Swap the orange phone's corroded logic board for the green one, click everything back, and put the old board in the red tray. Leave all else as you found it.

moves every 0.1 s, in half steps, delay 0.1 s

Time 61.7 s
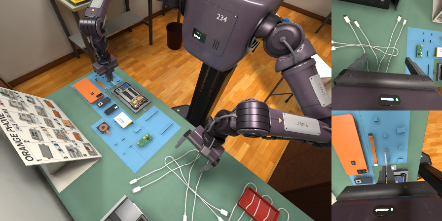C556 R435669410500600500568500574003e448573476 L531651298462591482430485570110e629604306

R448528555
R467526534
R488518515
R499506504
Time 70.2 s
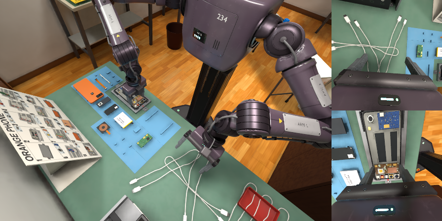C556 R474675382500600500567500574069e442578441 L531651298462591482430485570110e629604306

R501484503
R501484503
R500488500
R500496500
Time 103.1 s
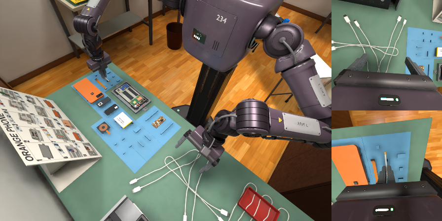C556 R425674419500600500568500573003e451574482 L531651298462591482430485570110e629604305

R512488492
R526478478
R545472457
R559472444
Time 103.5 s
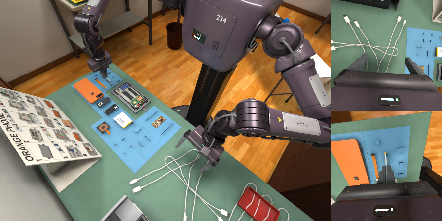C556 R429671416499600500568501573003e451574481 L531651298462591482430485570110e629604305

R566482436
R571494435e476488441
R570500433e475484432
R567498434
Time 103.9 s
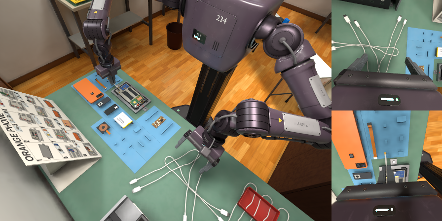C556 R443669401499600500568501573003e446572471 L531651298462591482430485570110e629604305

R567498438
R563500443
R544508459
R526516478
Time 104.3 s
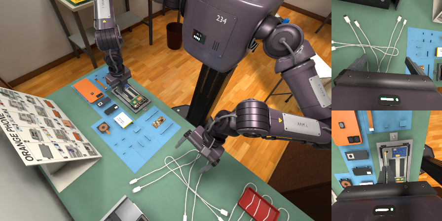C556 R457669388499600500568500573003e442570455 L531651298462591482430485570110e629604305

R510516491
R503514499
hold
hold
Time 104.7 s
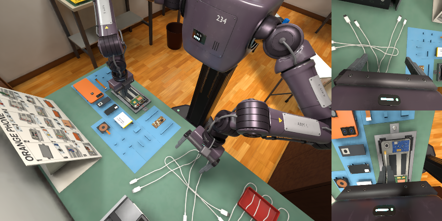C556 R459672386500600500568500573003e442572450 L531651298462591482430485570110e629604305

R501500503
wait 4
R499498502
hold
hold
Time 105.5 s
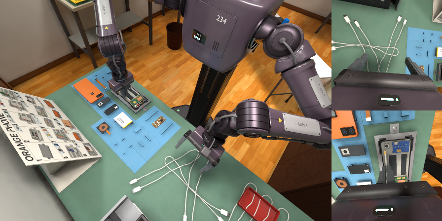C556 R458673386499600500568501573003e442572451 L531651298462591482430485570110e629604305

hold
R501506503
R501510503500498500500
R501508503
R502504501500500500514
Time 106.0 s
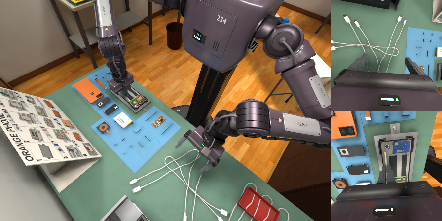C556 R458674386500600500567500574003e442573450 L531651298462591482430485570110e629604305

R502502501500500500507
hold
hold
hold
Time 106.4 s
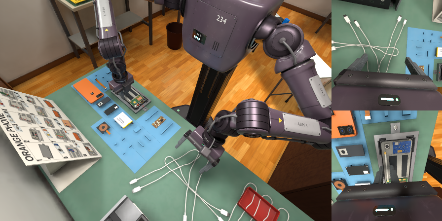C556 R459675386500600500567500574017e442573450 L531651298462591482430485570110e629604305

hold
hold
hold
R499492502
R498488499
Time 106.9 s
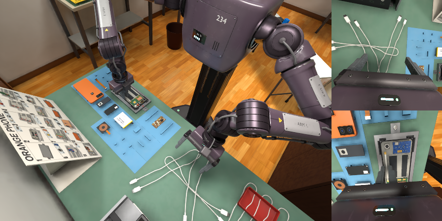C556 R459674386500600500567500574009e442573450 L531651298462591482430485570110e629604305

R496492494
R493498491
R494500493
R498502499
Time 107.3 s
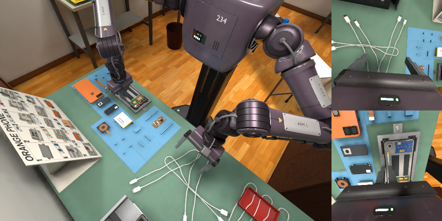C556 R457673384500600500567500574009e442573449 L531651298462591482430485570110e629604305

R501506503
R501506503
R501506503
R499506502
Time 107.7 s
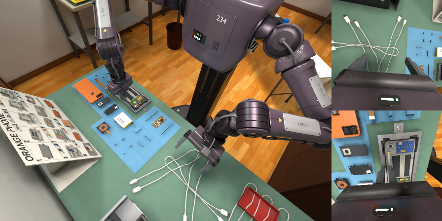C556 R457674384500600500567500574009e442573449 L531651298462591482430485570110e629604305

R501506503
hold
hold
R501494503e500492500
R499482504500500500509e501486503 Le499496497
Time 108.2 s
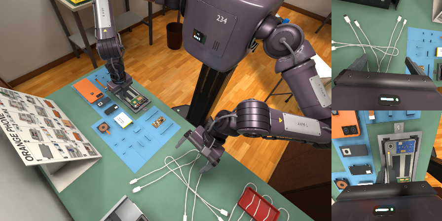C556 R457675384500600500567500574009e442573449 L532651298462591482430485570110e629604305

R487470512
R471468525
R449480542
R431492555
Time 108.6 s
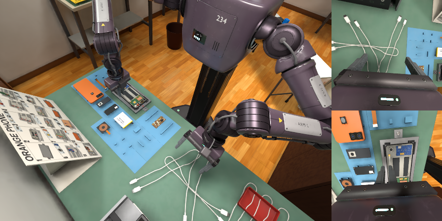C556 R453669387500600500567500574009e442570453 L531651298462591482430485570110e629603305

R422500562
R420500561
R420500561e513498544
R420498561499502502500
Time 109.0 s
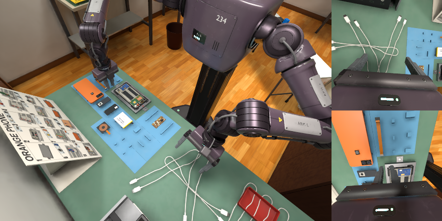C556 R437669399500600500567500574018e445571467 L531651298462591482430485570110e629603305

R423498560
R426500557
R441500546
R459504533
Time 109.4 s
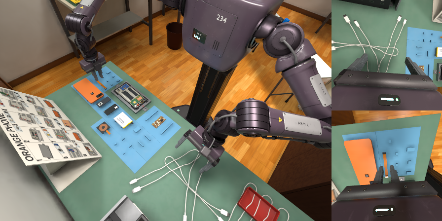C556 R419669413500600499568501573018e448572475 L531651298462591482430485570110e629603305

R480508518
R496512505
R503508499
R503504499
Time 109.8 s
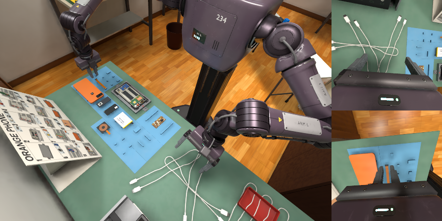C556 R413671417500600499568501573018e448572476 L531651298462591482430485570110e629603305

R502500501500500500500
hold
R502498501
hold
hold
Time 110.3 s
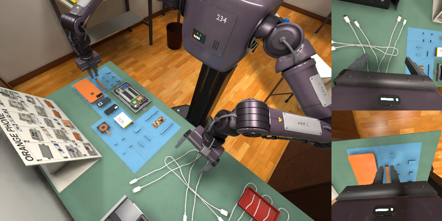C556 R413672417500600500568501573018e448573476 L531651298462591482430485570110e629603305

hold
R504498500
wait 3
R503508499
R504518500
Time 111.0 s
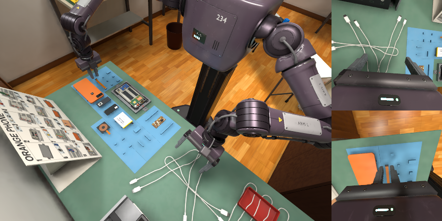C556 R414672417500600500568501573018e448573476 L531651298462591482430485570110e629603305

R504522500
R502518501
R502512501
hold
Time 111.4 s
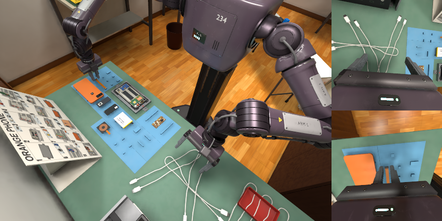C556 R414676417500600500568500573018e448574474 L531651298462591482430485570110e629603305

R502500501
R502498501500500500481
hold
hold
hold
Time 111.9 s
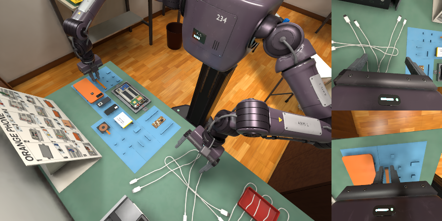C556 R414677417500600500568500573018e447574474 L531651298462591482430485570110e629603305

hold
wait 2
R502494501
R502490501
R502484501
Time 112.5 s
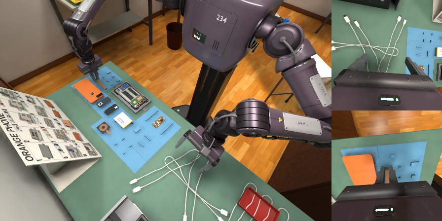C556 R414677417500600500568500573011e447574474 L531651298462591482430485570110e629603305

R502482501
R503486499
hold
R502498501
